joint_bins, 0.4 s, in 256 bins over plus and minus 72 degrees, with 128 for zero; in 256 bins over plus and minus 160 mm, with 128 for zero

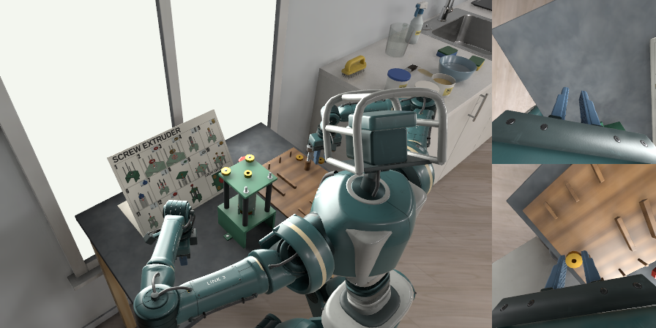R joints 105 70 -113 120 90 -80 -108, 383 -305 85, 1 0 -100, 39 92 0, 29. L joints 115 79 -123 124 -91 80 101, 352 340 85, 1 0 -100, 84 -54 1, 22. Torso joints 354. Base. Camera -268 654 1090, 55 -49 -68, -65 -76 2

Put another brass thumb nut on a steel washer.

130 128 130 128 130 125 128 3 128 128 128 128 128 128 128 51 128 128 128 128
